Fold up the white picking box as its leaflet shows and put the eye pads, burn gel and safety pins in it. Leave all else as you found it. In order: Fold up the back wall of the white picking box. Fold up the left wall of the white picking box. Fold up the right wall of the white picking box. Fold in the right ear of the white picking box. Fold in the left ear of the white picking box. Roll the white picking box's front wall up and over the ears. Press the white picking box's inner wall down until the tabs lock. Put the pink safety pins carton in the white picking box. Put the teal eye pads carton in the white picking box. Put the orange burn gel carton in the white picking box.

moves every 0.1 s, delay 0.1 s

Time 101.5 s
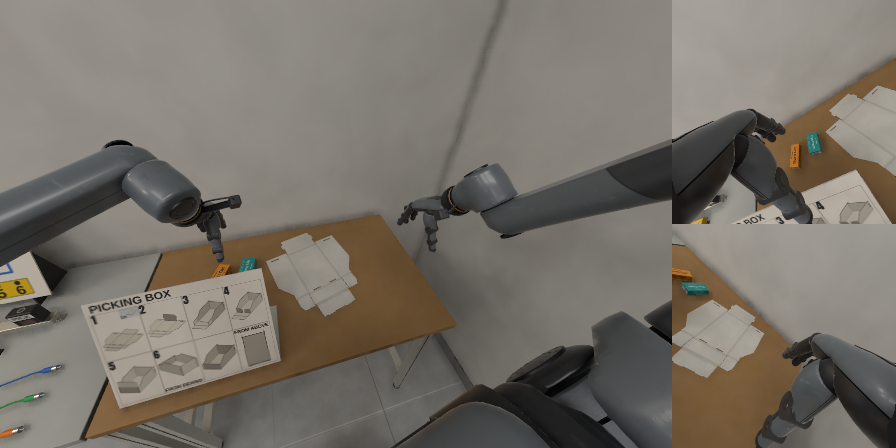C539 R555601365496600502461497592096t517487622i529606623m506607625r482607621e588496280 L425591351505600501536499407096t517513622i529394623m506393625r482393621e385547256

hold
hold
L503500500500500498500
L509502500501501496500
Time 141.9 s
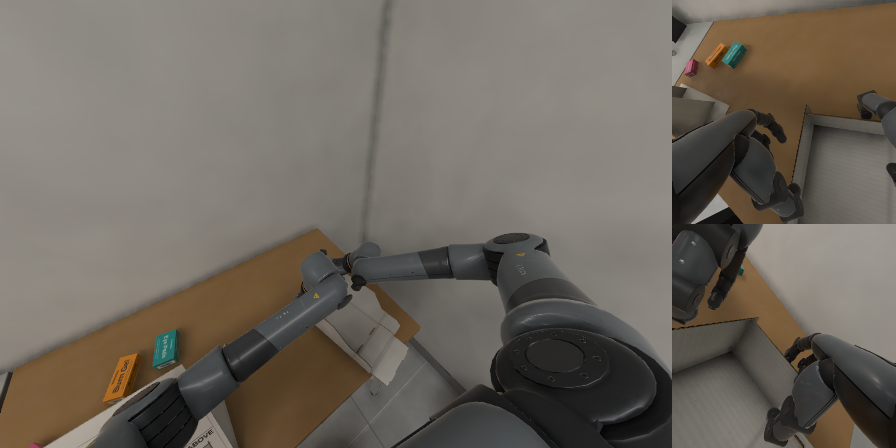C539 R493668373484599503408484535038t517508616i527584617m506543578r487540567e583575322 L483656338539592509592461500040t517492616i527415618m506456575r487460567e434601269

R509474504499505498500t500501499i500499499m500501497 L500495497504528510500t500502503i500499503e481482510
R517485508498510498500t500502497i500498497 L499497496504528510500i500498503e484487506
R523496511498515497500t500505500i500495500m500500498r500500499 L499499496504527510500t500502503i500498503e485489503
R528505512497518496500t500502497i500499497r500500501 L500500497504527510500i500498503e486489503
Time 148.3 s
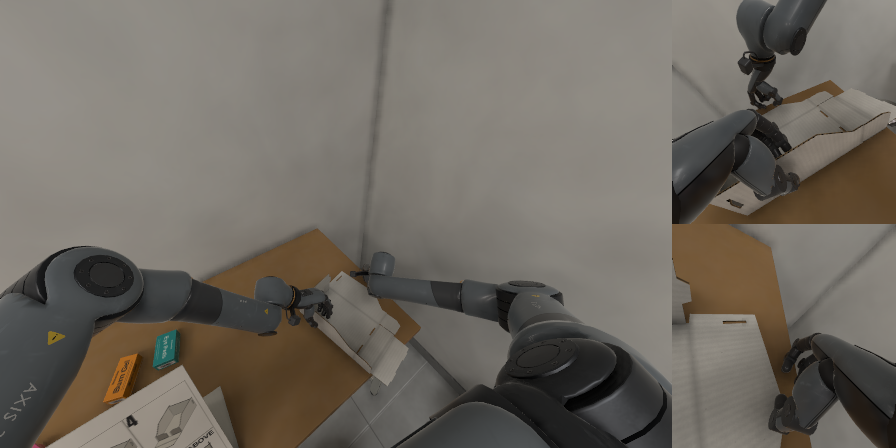C539 R530685381498599486502514599017t518523608i526570609m506544575r487540566e588593308 L486669346521595478426501433026t517475624i525432625m506434625r486435621e427554289

Lt500495500i499506500m500505500r500505500
Lt500495500i499506500m500505500r500505500
Lt500494500i499506500m500505500r500505500
Lt500494500i499506500m500505500r500506500
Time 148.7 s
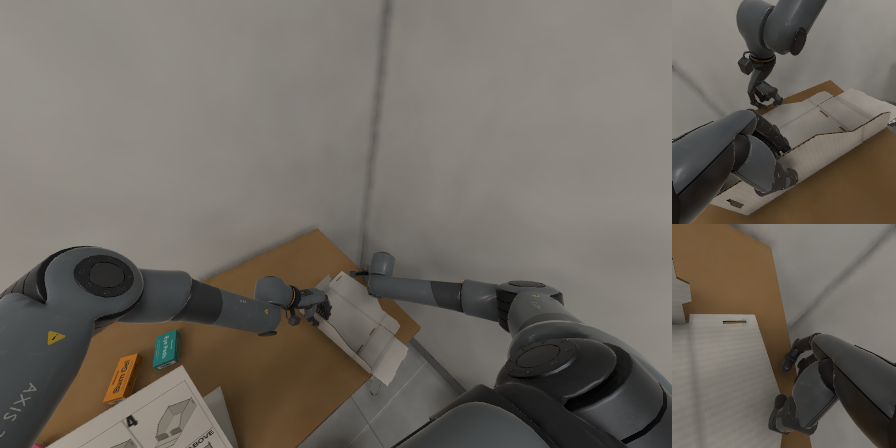C539 R530685381498599486502514599017t518523608i526570609m506544575r487540566e588593308 L486669346521595478426501433013t517469624i525439625m506440625r486441621e427554289

Lt500494500i499506500m500505500r500506500
Lt500494500i499506500m500505500r500505500
Lt500494500i500505500m500505500
Lt500496499i500504499m500501500r500503500
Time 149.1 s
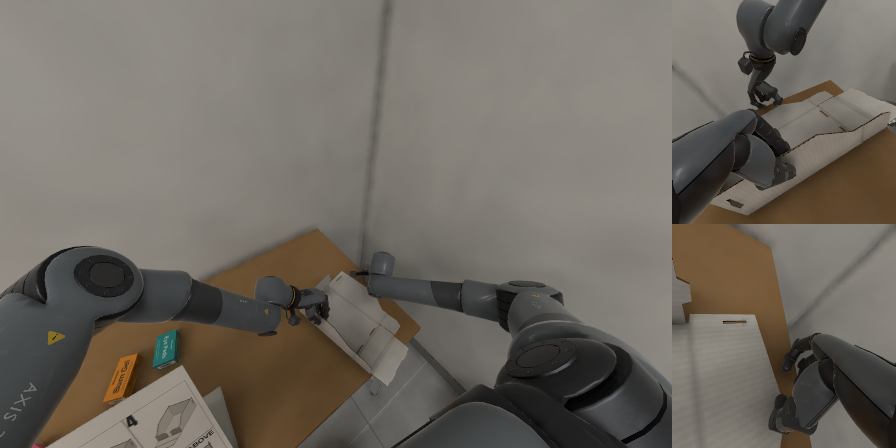C539 R530685381498599486502514599017t518523608i526570609m506544575r487540566e588593308 L486669346521595478426501433001t517463624i524445626m506446625r487447621e427554289

Lt502480492i499513495m500505497r500505500
Lt505466482i498521489m500509494
Lt506459475i498525486m500511493r501508496
Lt506461476r501509496
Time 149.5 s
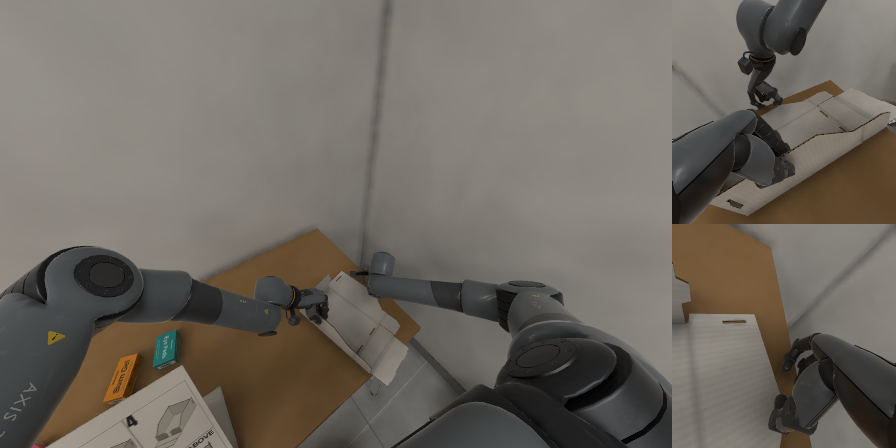C539 R530685381498599486502514599017t518523608i526570609m506544575r487540566e588593308 L486669346521595478426501433000t517461623i524447625m506448624r487450622e427554289

Lt506460476i498526486m500512494
Lr501507496
L500499499r501508496
L500499498
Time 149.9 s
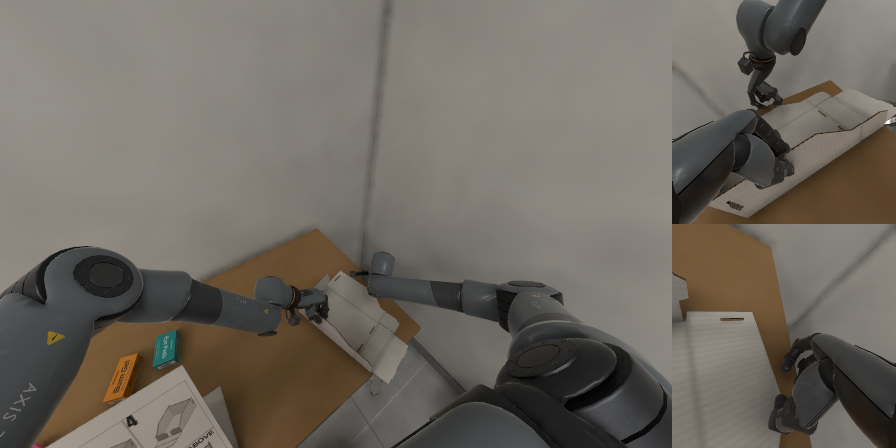C539 R530685381498599486502514599017t518523608i526570609m506544575r487540566e588593308 L486669345521595479426501433000t517461623i524447625m506449624r487451621e427554288

hold
hold
R499500500
R496500503500498500500
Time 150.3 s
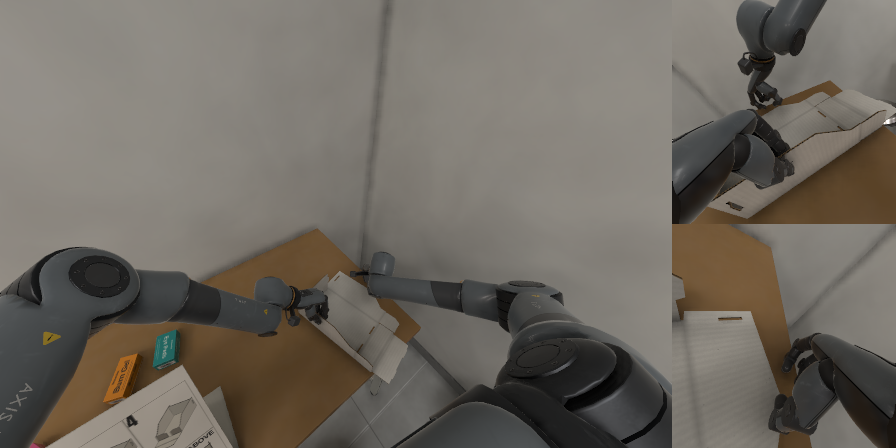C539 R530685381498599486502514599017t518523608i526570609m506544575r487540566e588593308 L486669345521595478426501433000t517461623i524447625m506449624r487451621e426554288

R493500505500496500500
R494500504
hold
hold
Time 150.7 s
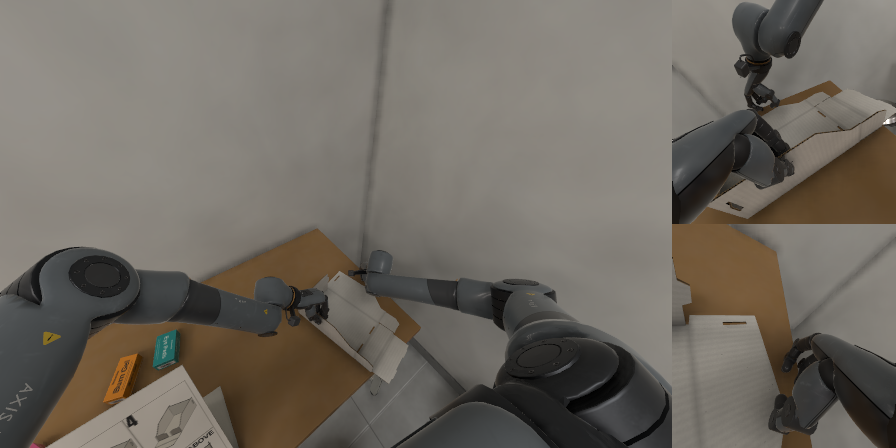C539 R528685383498599486499514599017t518523608i526570609m506544575r487540566e586594310 L486669345521595478426501433000t517461623i524447625m506449624r487451621e426554288

hold
R500506499 L499505499
R499512499 L499511499e499512499
R497510496 L499510499
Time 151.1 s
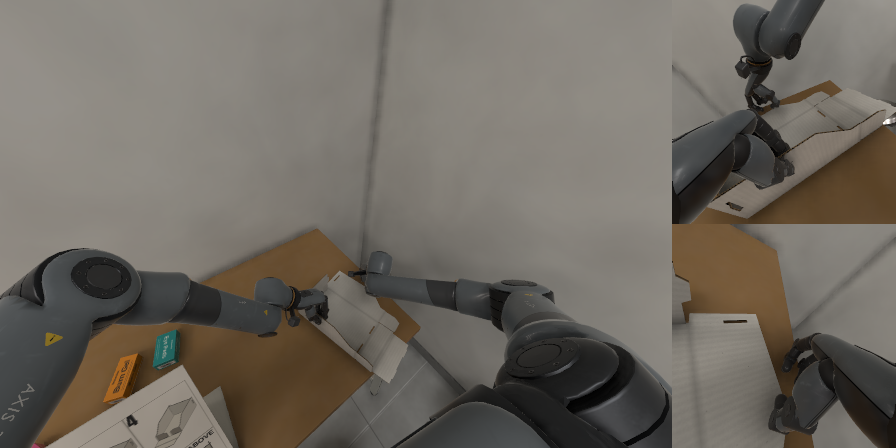C539 R528687383498599486499514599018t518523608i526570609m506544575r487540566e584595310 L486669346521595479426502433000t517461623i524448625m506449624r487451621e426556289

R495505495
R494503496
R493502495
R493501496i500499501
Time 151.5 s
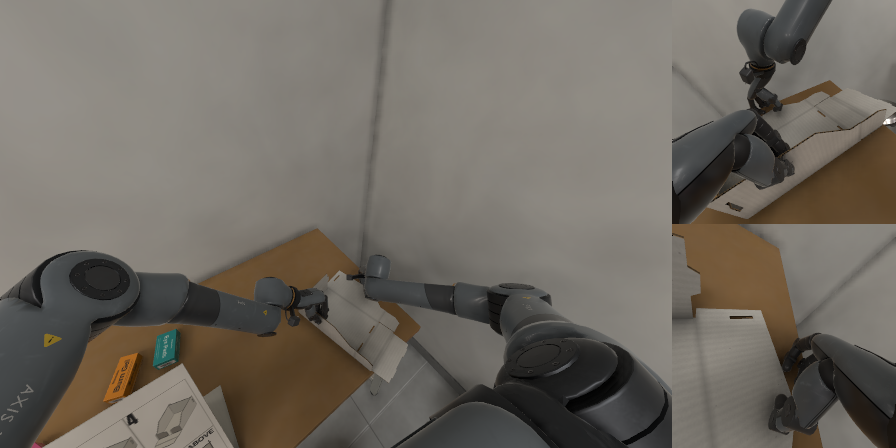C539 R527688381498599487500513599019t518523608i526573609m506544575r487540566e584596309 L485669346521596479426502433000t517461623i524448625m506449624r487451621e425556289

R494500497
R493499498i500496500 L498509498
R493497498
R493493499i500494498
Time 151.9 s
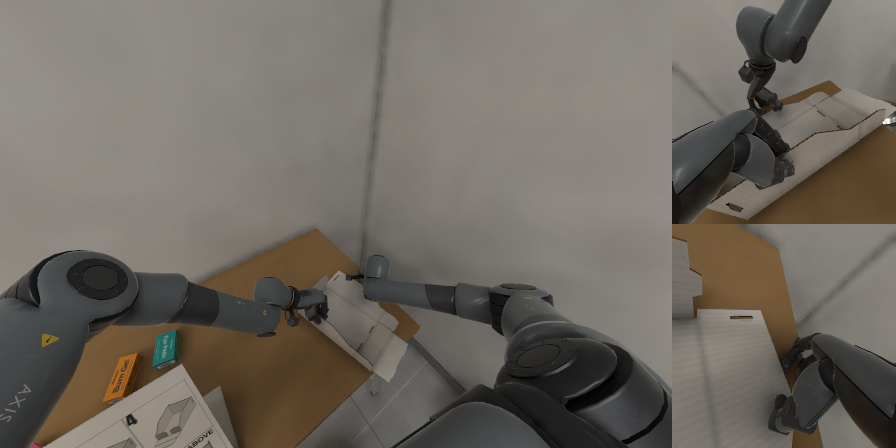C539 R526686380499599487500513599020t517522608i526574611m506544575r487540566e585595309 L485669346521595479426502433000t517461623i524448625m506449624r487452621e425556288

R493490498i500493498
R493487497e505491503
R492485496i499492497
R490483494i499491497
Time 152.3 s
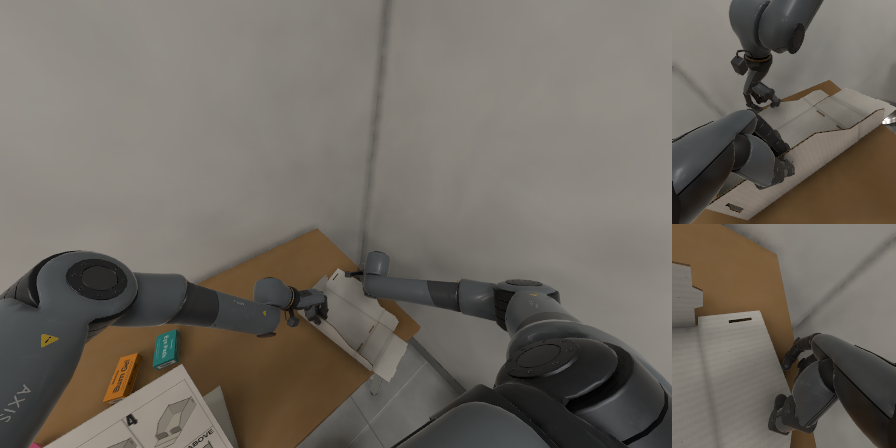C539 R525680380499599487500513599020t517522608i526574610m506544575r487540566e587592310 L485669345521595479426502433000t517461623i524448625m506449624r487452621e425556288

R489481492i499491496 L500509500
R487481488i499491496
R487484487t500496500i500495497
R497492497t500493500i500500499
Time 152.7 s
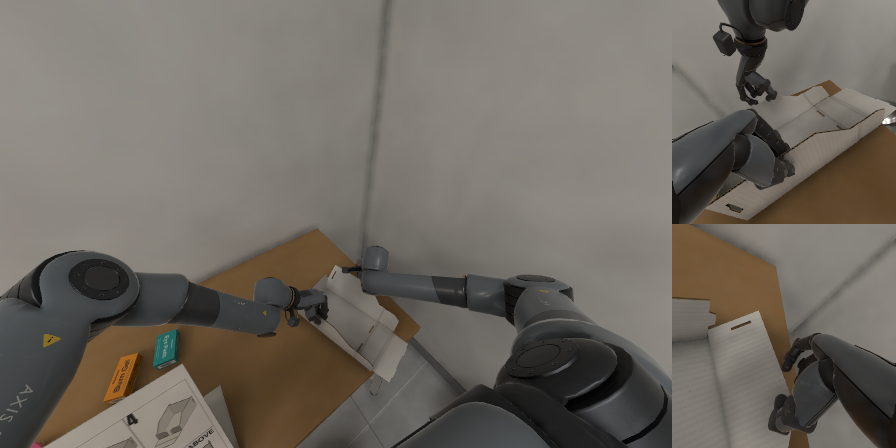C539 R522672376498599487500513599018t517522608i526570608m506544575r487540566e590589310 L486669346521595479426502433000t517461623i524448625m506450624r487452621e425556289

R509500510t500496499i500500499
R515510513t500493502i501506503 L499509500
R514521509t500492507i501510508
R509525503i501510508
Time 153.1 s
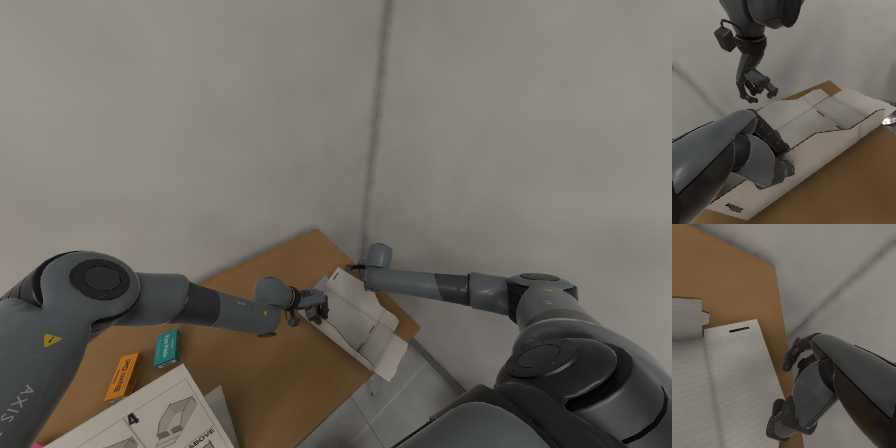C539 R527676380498599486499514599030t517513610i527576611m506544575r487540566e590590310 L486669346521595479426502433000t517461623i524448625m506450624r487452621e425556289

R504521499i501508505
R500513499t500498502
Ri500502501
R500501502
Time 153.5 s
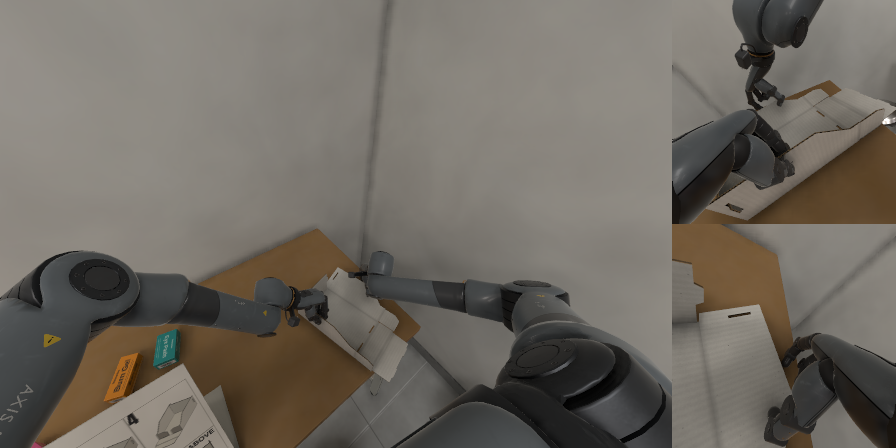C539 R528682379498599486499514599038t517509615i527584617m506544575r487540566e589592309 L486669346521595479426502433000t517461623i524448625m506450624r487452621e425556289

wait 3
R500502503
R500503504
R499502503
hold
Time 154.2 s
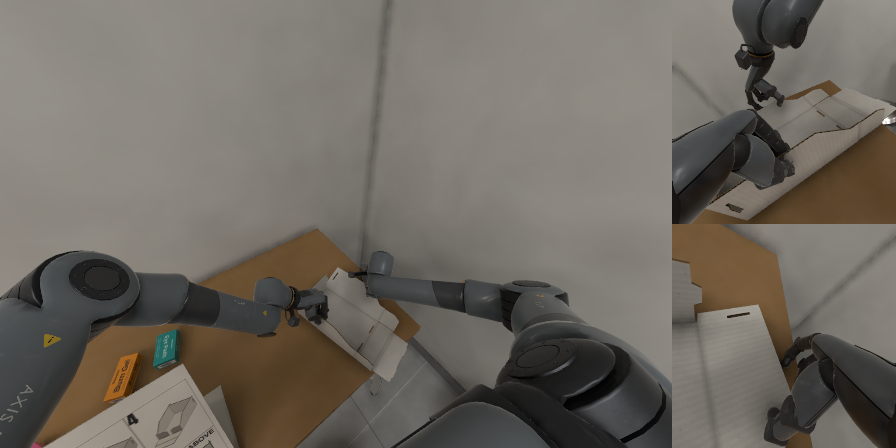C539 R528682380498599486499514599038t517509616i527584617m506544575r487540566e589593309 L486669346521595479426502433000t517461623i524448625m506450624r487452621e425556289

hold
hold
R497505499500499500500
R493508495500498500500
R491505492e499501500
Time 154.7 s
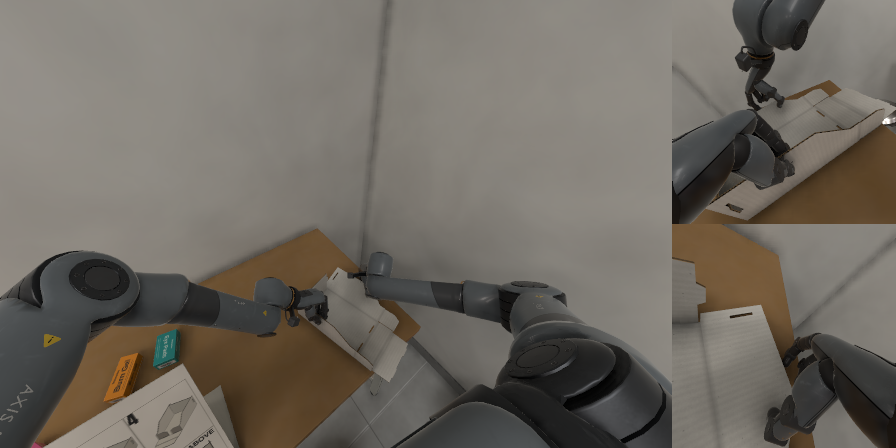C539 R526684378498599487497513599038t517509616i527584617m506544575r487540566e588594309 L486669346521595479426502433000t517461623i524448625m506450624r487452621e425556289

R492498492
R494490494
R495484495499500500500
R493480494496500500500
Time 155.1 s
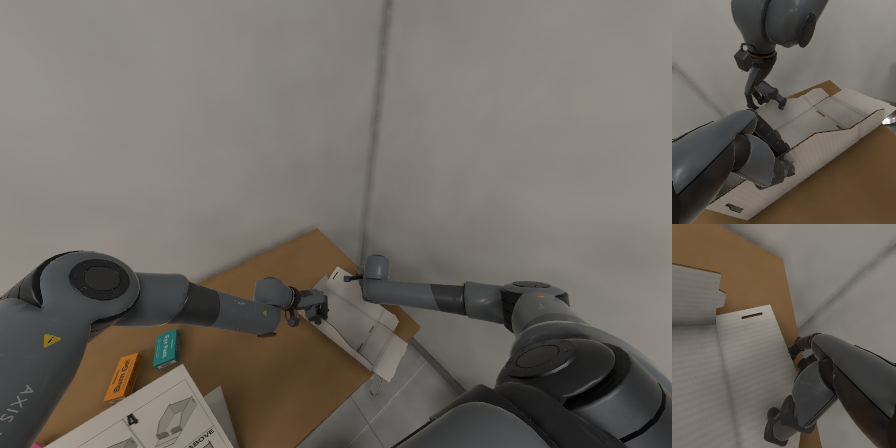C539 R524679375498599487497513599039t517509616i527585617m506544575r487540566e590592308 L486669346521595479426502433000t517461623i524448625m506450624r487452621e425556289

R491478493493500500500
R489478491491499500500
R488481489491499500500
R487484489492499500500i500498500
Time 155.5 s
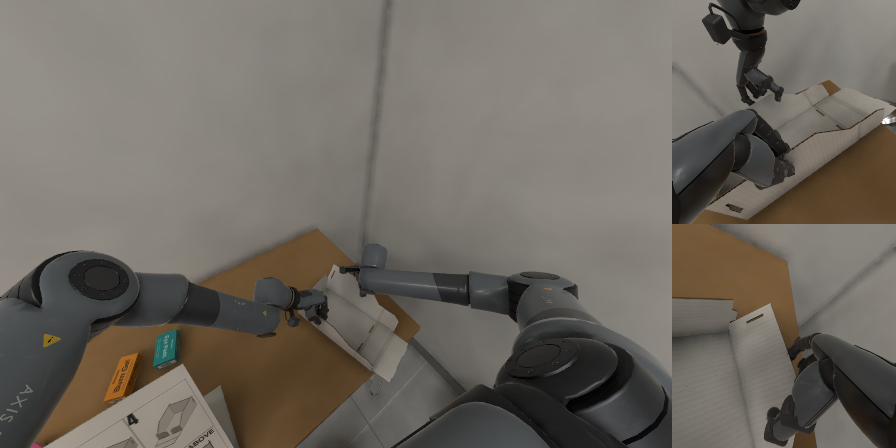C539 R520670370499597475497524597039t517509616i527586617m506544575r487540566e591587311 L486669346521595479426502433000t517461623i524448625m506450624r487452621e425556289

R487487489492499500500
R489489491491500499500i500497500
R490492492492500499500i500496500
R491496492495499500500
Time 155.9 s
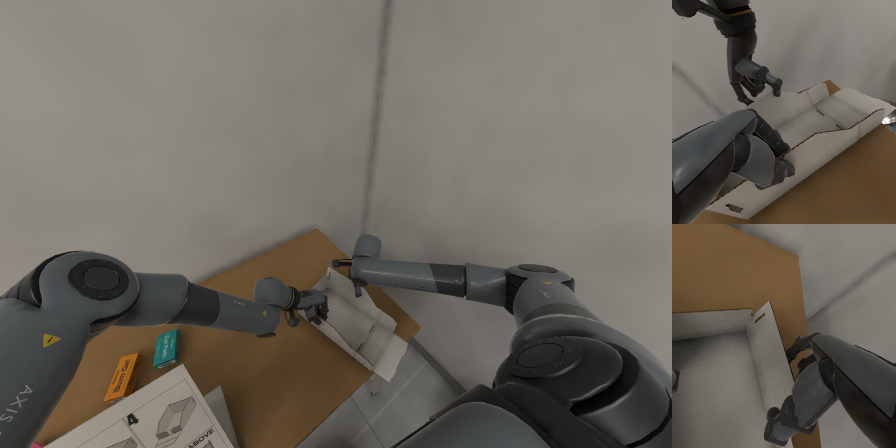C539 R516664364500593464498536593039t517509616i527586617m506544575r487540566e589586314 L486669346521595479426502433000t517461623i524448625m506450624r487452621e425556289

R491498492
R492500493i500496500
R493502493
R493502494i500495500
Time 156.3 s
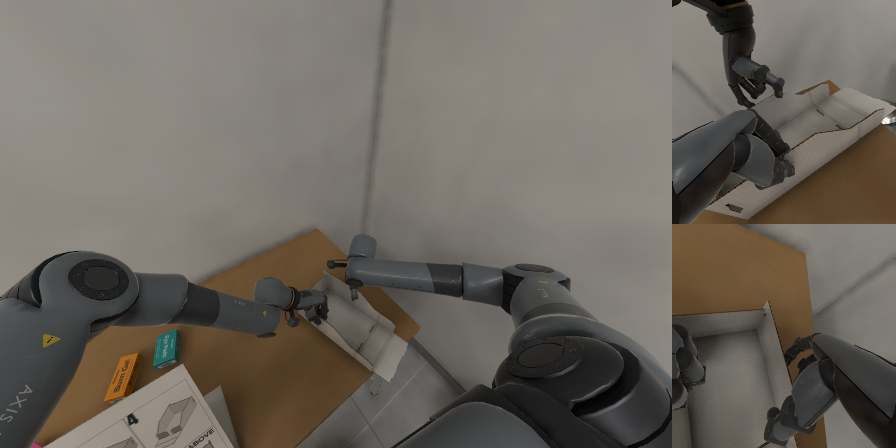C539 R512663360500593463498537593039t517509616i527586617m506544575r487540566e588587313 L485669346521595479426502433000t517462623i524448625m506450623r487452621e425556289

R493503494e499500501
Ri500494499
R496502498 L500509500
R499502503 L499509500
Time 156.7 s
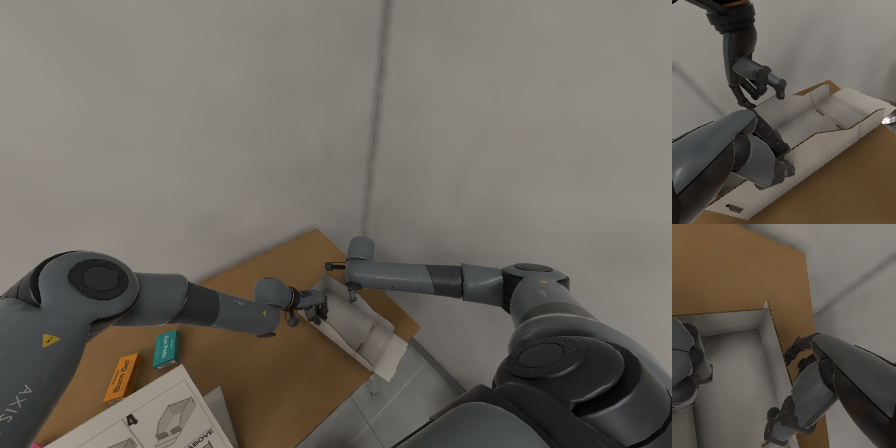C539 R512663359500593464499536593040t517509616i527586617m506544575r487540566e588586314 L485669346521595479426501433000t517462623i524448625m506450623r487452621e425556289

R503501508i499492499
R507499512
R508498513
R506499509i500503501 L499509499
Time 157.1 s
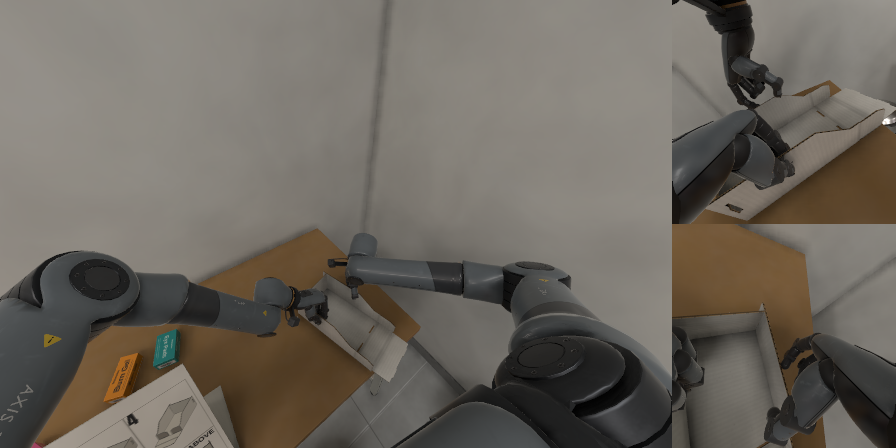C539 R514663363500593463497537593036t517509616i527579616m506544575r487540566e589585314 L486669346521595479426502433000t517462623i524448625m506450623r487452621e425556289

Ri501505501
R500501502
hold
R501499501t500499501i500502501
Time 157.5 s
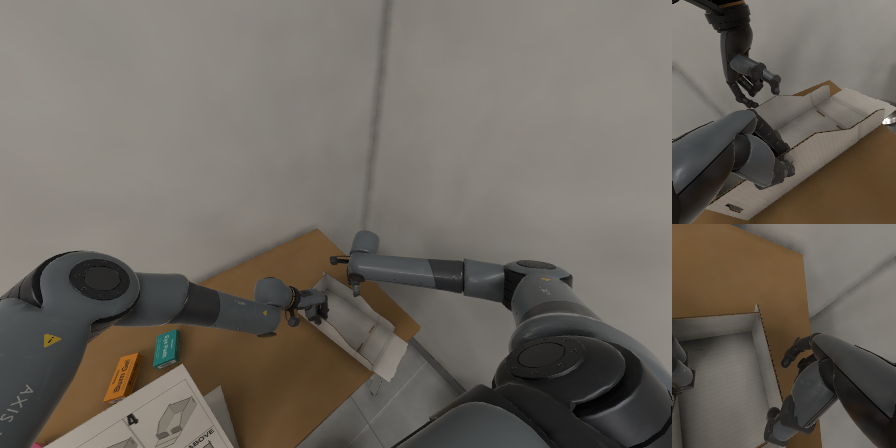C539 R515662364500593463497537593038t517508616i527583617m506544575r487540566e589585314 L486669346521595479426502433000t517462623i524448625m506450623r487452621e425556289

R506489499502497501500
R514480496505492502500t500498503i500503503
R529488490510485504500t500498504i500503504 L499509499
R542502484514480506500t500498503i500502503
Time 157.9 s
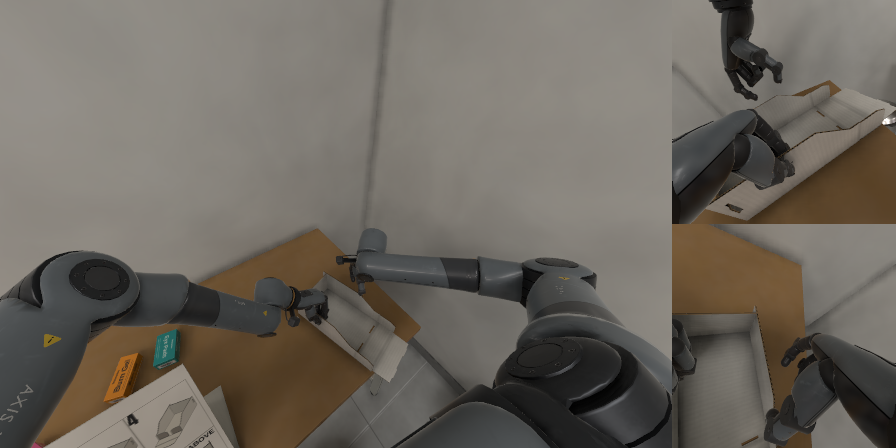C539 R522657362501596471484528595042t517506619i527587620m506544575r487540566e599578309 L486669346521595479426502433000t517462623i524448625m506450623r487452621e426556289

R547510481515477507500t500496505i500503505
R546512481516476507500t500499503i500501503
R542513482515477507500t500496503i500504503
R539514482514478507500t500499501i500500501e518482468
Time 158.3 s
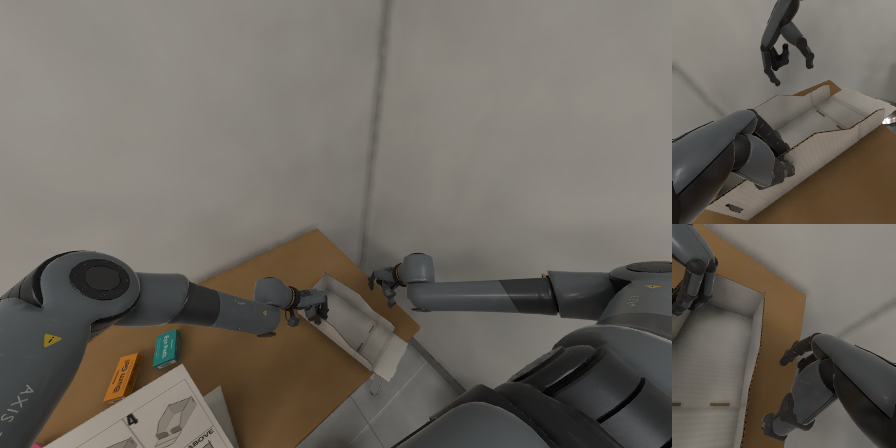C539 R542662355497600495450503587047t517503623i528590625m506544575r487540566e613563294 L486669346521595479426502433000t517462623i524448625m506450623r487452621e425556289

R537517480512479507500t500493500i501506500e516501461
R537521476509480506500t500498500i500501500
R536527476507483506500t500493500i501507500
R532532477505486505500t500490499i501510499
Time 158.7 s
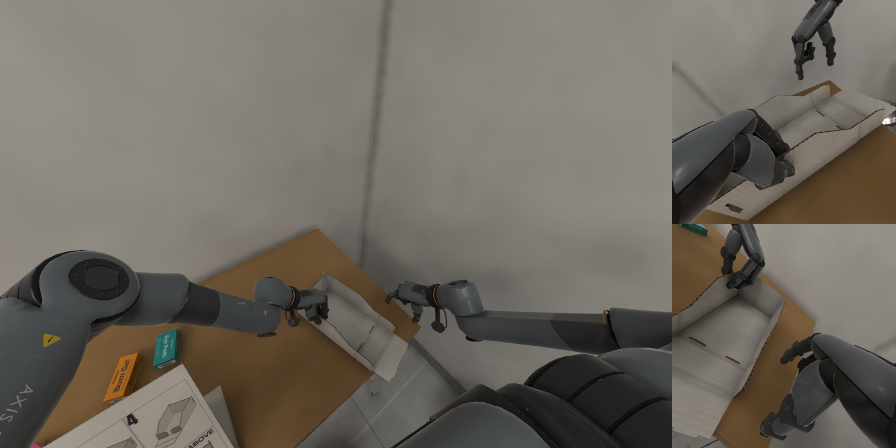C539 R558670346487599508427485567055t517498624i528595625m506544575r487540566e619568275 L486669346521595479426502433000t517462623i524448625m506450623r487452621e425556289

R520524485503492503500t500489498i501510498
R507510496501497502500
hold
Ri500501500
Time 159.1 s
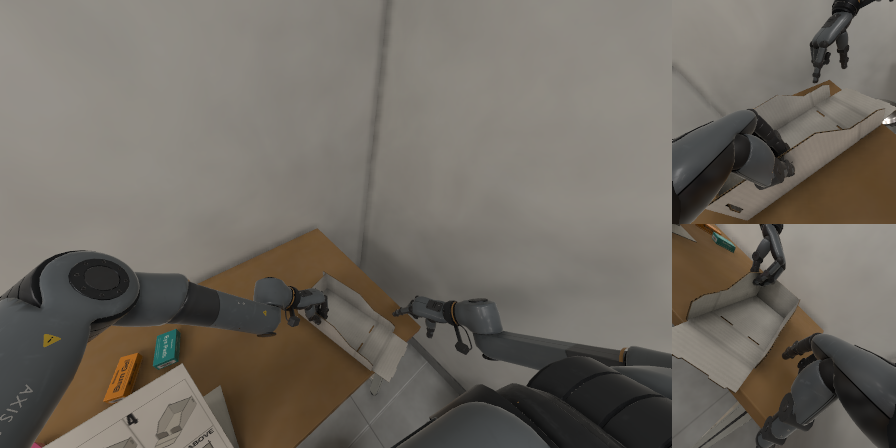C539 R563676342482598510423480561070t517487622i529605623m506544575r487540566e619573269 L486669346521595479426502433000t517462623i524448625m506450623r487452621e425556289

hold
hold
hold
Rm500500506r500500502
Rm500507525r501498517
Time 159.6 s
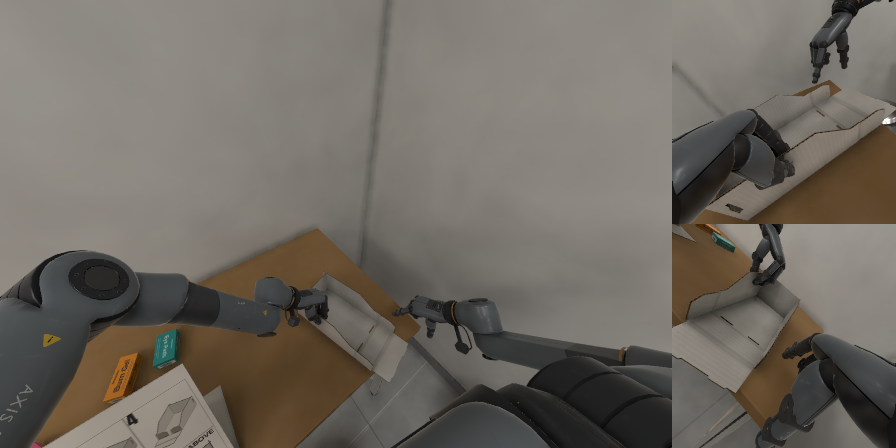C539 R563676342483598510423480561071t516487622i529605624m506543576r487540567e619573269 L486669346521595479426502433000t517462623i524448625m506450623r487452621e425556289

Ri500501500m500532544r499518544
Rm500556541r497549552
Rm500551523r495565534
Rm500533505r496545511
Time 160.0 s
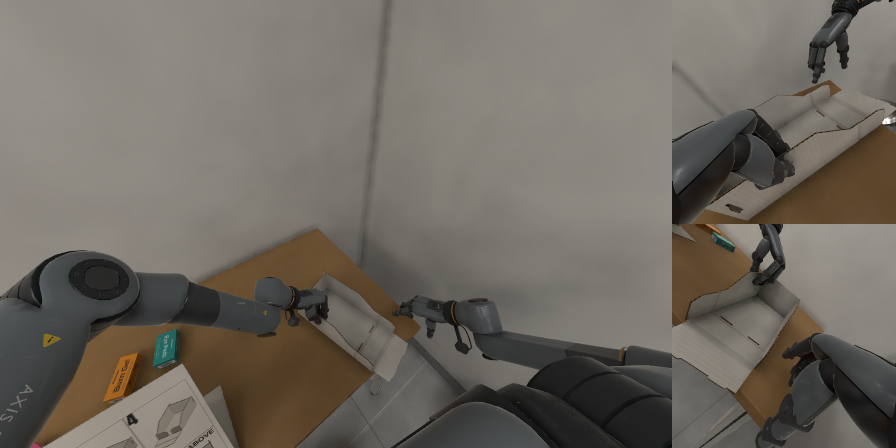C539 R563676342483598510423480561091t516487622i529605624m506584624r485569619e619573269 L486669346521595479426502433000t517462623i524448625m506450623r487452621e425556289

Rm500515499r498524499
Rr499509498
hold
hold
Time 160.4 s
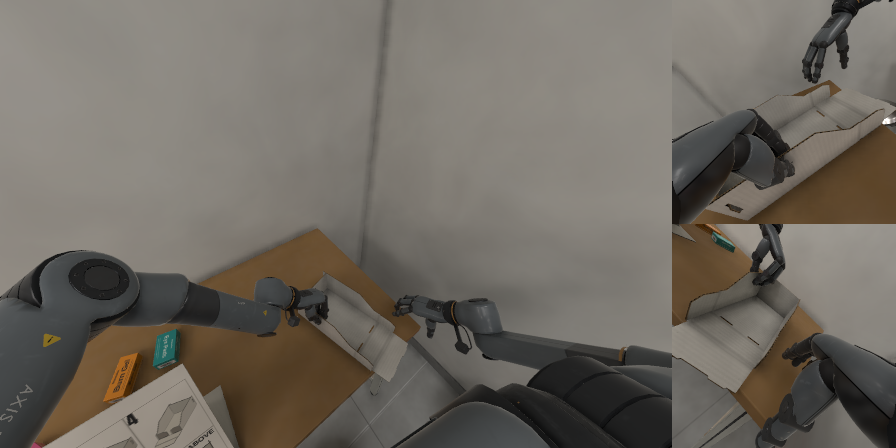C539 R563676342483598510423480561096t516487622i529605624m506607624r482606621e619573269 L486669346521595479426502433000t517462623i524448625m506450623r487452621e425556289

Rr500501500
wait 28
R496512491
R490520481
R483514476
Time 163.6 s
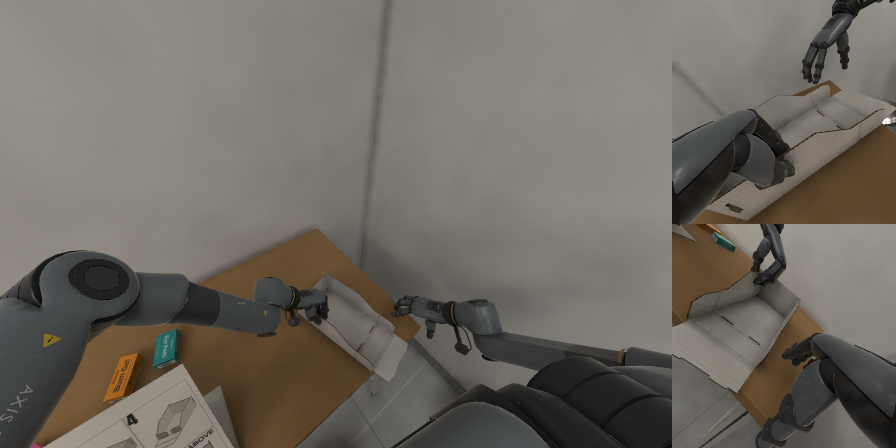C539 R562679338483598509423481561096t516487622i529605624m506607624r482607621e618577266 L486669346521595479426502433000t517462623i524448625m506450623r487452621e425556289

R476505476
R470502479
R467502485i500502499
R467502493i500503499
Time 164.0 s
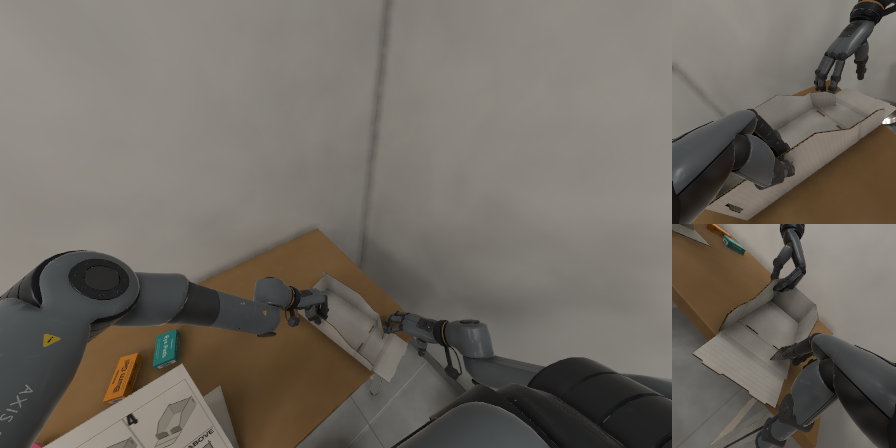C539 R549682328483598510423481561096t516487622i529604624m506607624r482607621e617581261 L486669346521595479426502433000t517462623i524448625m506450623r487452621e425556289

R468501502
R472501511
R477501518i500501499
R483500521i500499500
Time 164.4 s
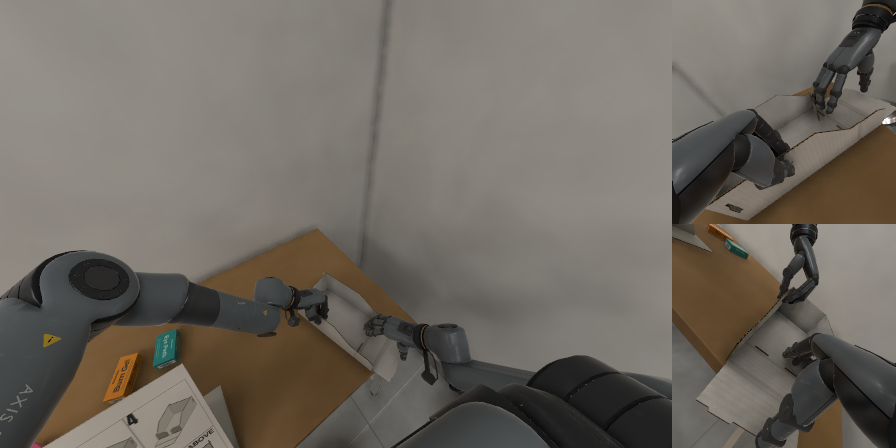C539 R537682331483598510423480561096t516487622i529606623m506607624r482605622e614586268 L486669346521595479426502433000t517462623i524448625m506450623r487452621e425556289

R488500520r500502499
R494500513r500502499
R499500504
R509499491
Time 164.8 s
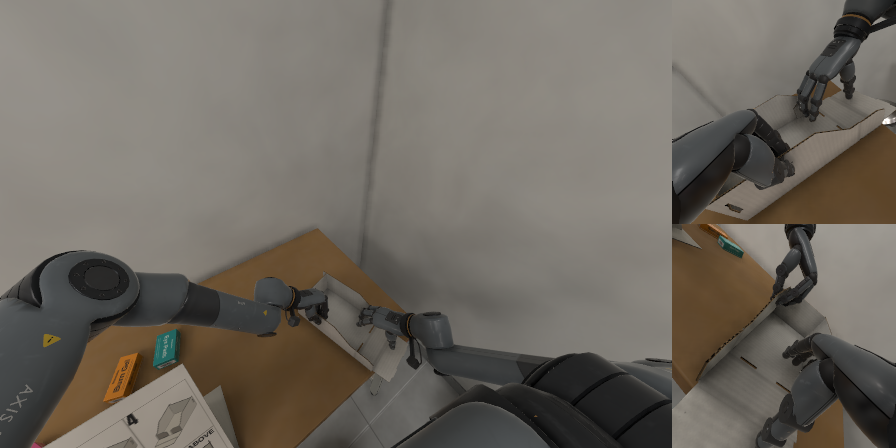C539 R534682335483598509423481561096t516487622i529606623m506607624r482606621e613586274 L486669346521595479426502433000t517462623i524448625m506450623r487452621e425556289

R518498479r500502500
R524494473r500501500
R524489474
R510483472r500499500
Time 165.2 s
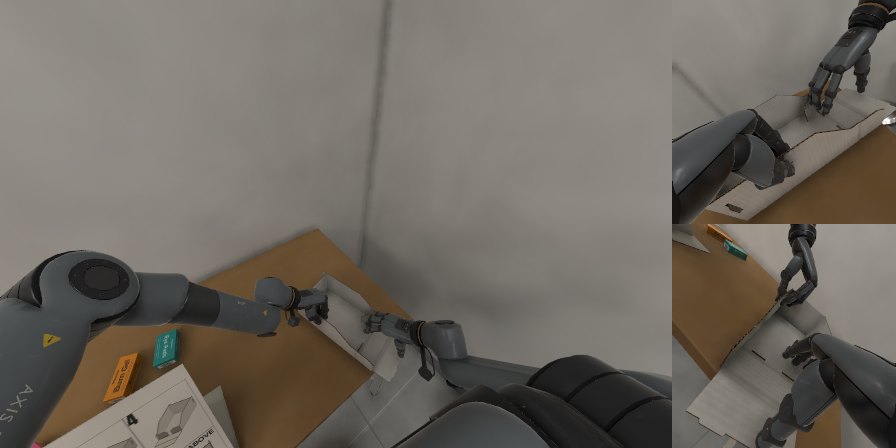C539 R542679326483598510423480561096t516487622i529606623m506607624r482608621e617580261 L486669346521595479426502433000t517462623i524448625m506450623r487452621e425556289

R493479468
R481484462
R475493457
R474499455
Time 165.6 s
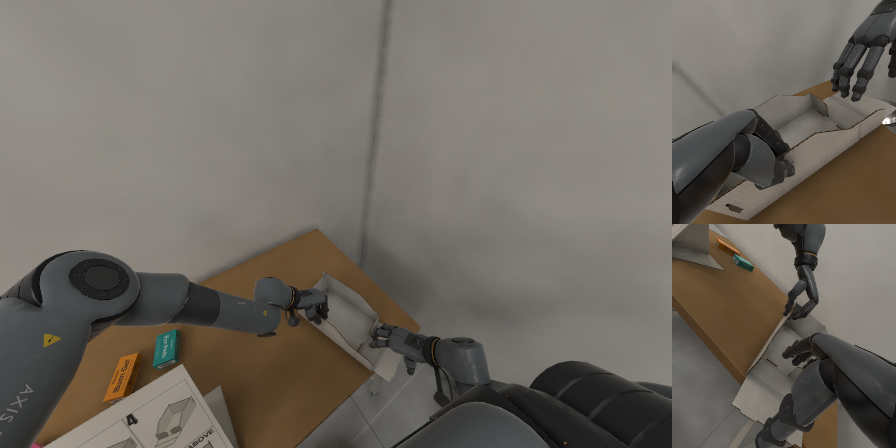C539 R538672310483598510423480561096t516487622i529606623m506607624r482607621e618577247 L486669346521595479426502433000t517462623i524448625m506450623r487452621e426556289

R476503458e489509467
R482515467
R489526480
R500524500
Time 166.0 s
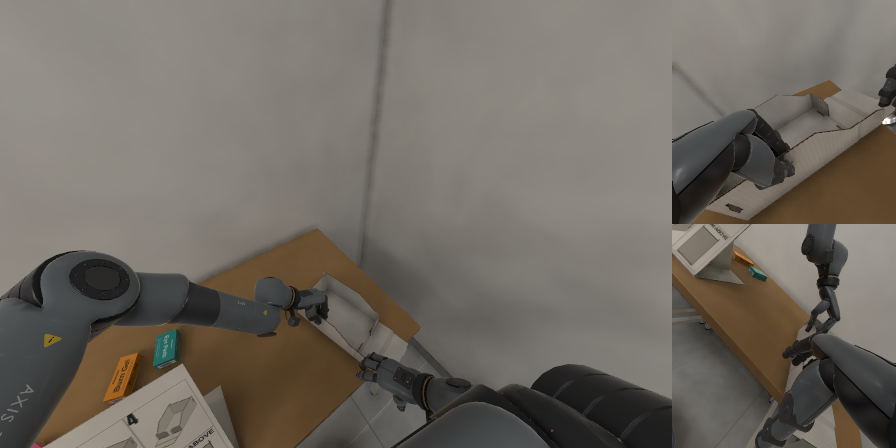C539 R529676294483598510423481561096t517487622i529606623m506607624r482607621e612584234 L486669346521595479426502433000t517462623i524448625m506450623r487452621e426556289

R511516517
R517509529
R517504534
R512501536
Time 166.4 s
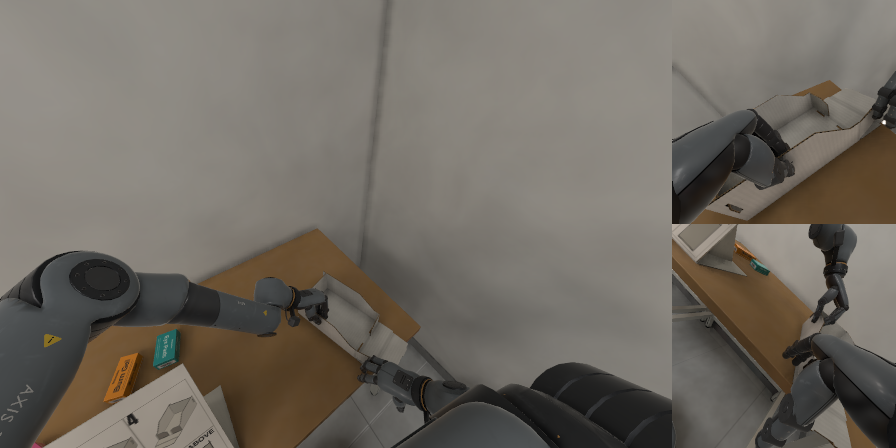C539 R534682301483598510423480561096t517487622i529606623m506607624r482607621e613585242 L486669346521595479426502433000t517462623i524448625m506450623r487452621e425556289

R504500536
R496500533
R490500528
R484500522
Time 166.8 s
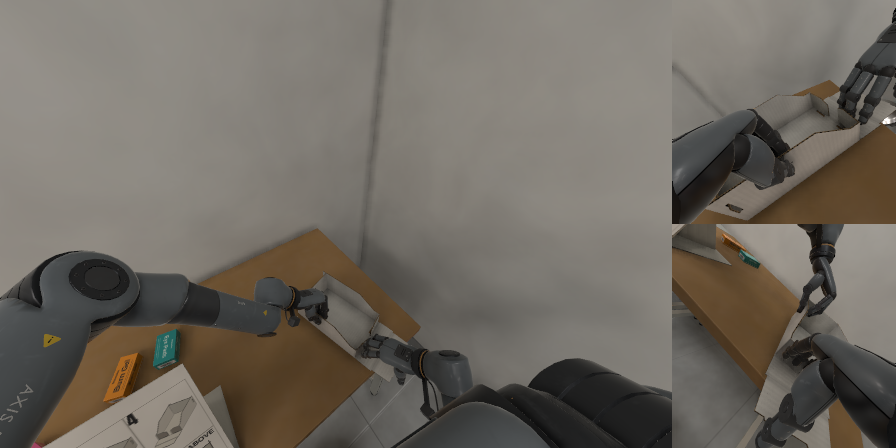C539 R534682317483598509423480561096t517487622i529606623m506607624r482607621e614587256 L486669346521595479426502433000t517462623i524448625m506450623r487452621e425556289

R479500517
R477500513i500503499
R479500510i500504499
R486500506
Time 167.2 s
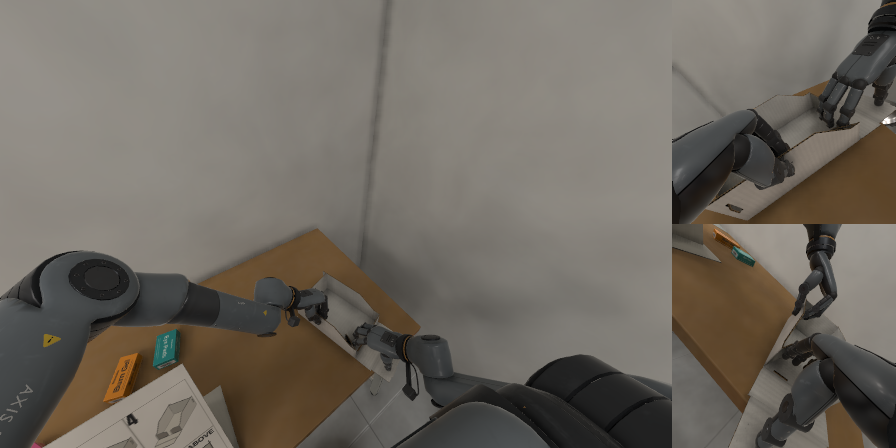C539 R525682322483598509423481561096t517487622i529606623m506607624r482607621e612591265 L486669346521595479426502433000t517462623i524448625m506450623r487452621e425556289

R496500501i500502499
R512500494
R527499488
R534496483
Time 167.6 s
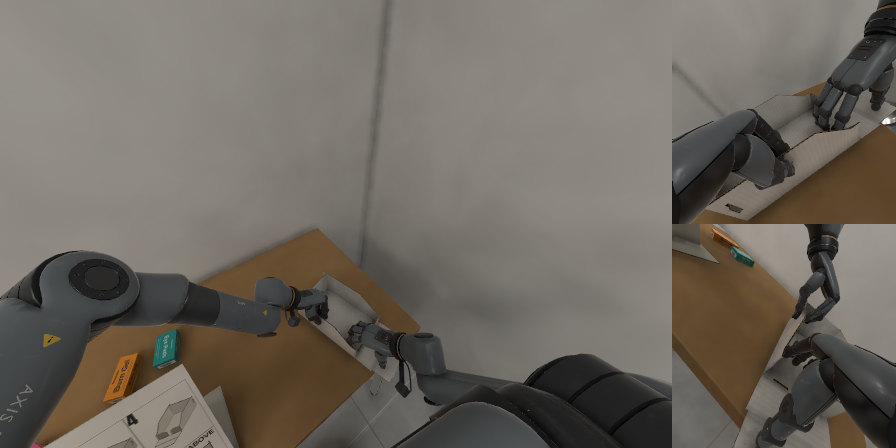C539 R527682320483598509423481561096t517487622i529607623m506607624r482607621e614589261 L486669346521595479426502433000t517462623i524448625m506450623r487452621e426556289

R534494481501499501500
R530496487504496506500i500499501
R525500496509493513500
R521506504512490519500
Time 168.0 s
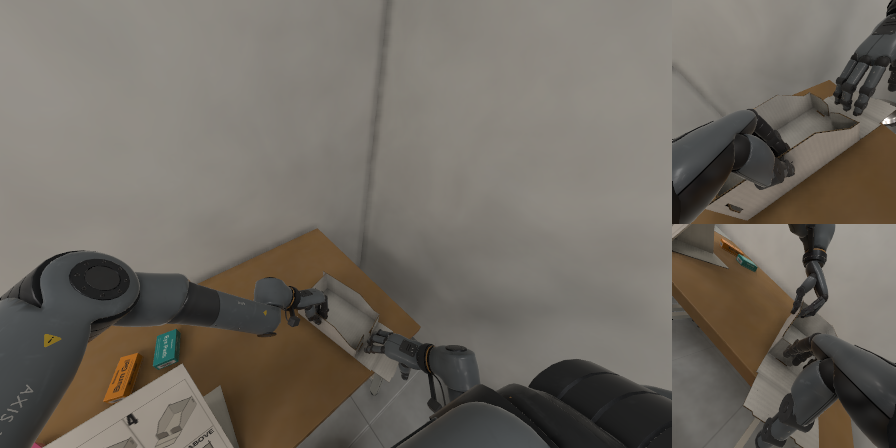C539 R541680314475596513422472556096t517487622i529608623m506607624r482607621e614585244 L486669346521595479426502433000t517462623i524448625m506450623r487452621e425556289

R515511508513489522500
R503514512510493516500
R494514514505497507500e485525508
R493510510501499502500
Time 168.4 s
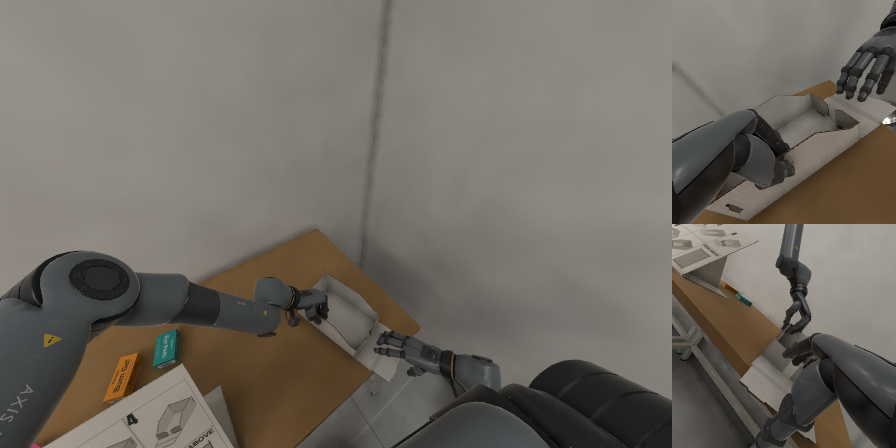C539 R543685319449583523427444540096t517487622i529607623m506607624r482607621e606597242 L486669346521595479426502433000t517462623i524448625m506450623r487452621e425556289

hold
hold
hold
hold
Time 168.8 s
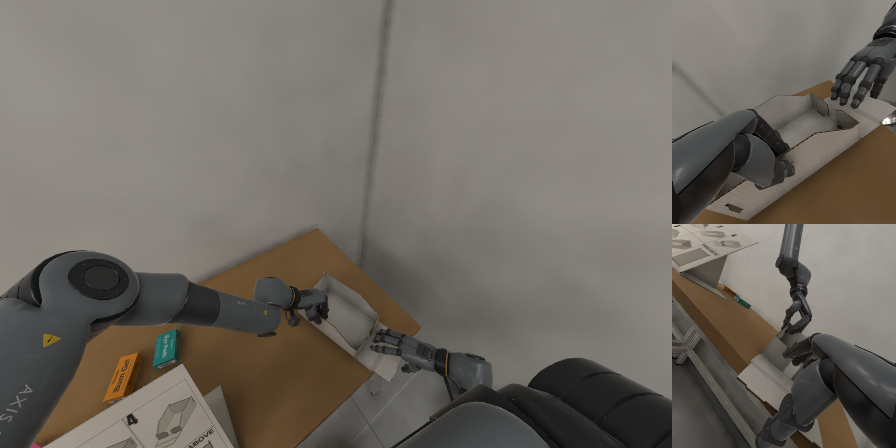C539 R542686320449583523427444540096t517487622i529606623m506607624r482607621e606598243 L486669346521595479426502433000t517462623i524448625m506450623r487452621e425556289

hold
R501500501
hold
hold
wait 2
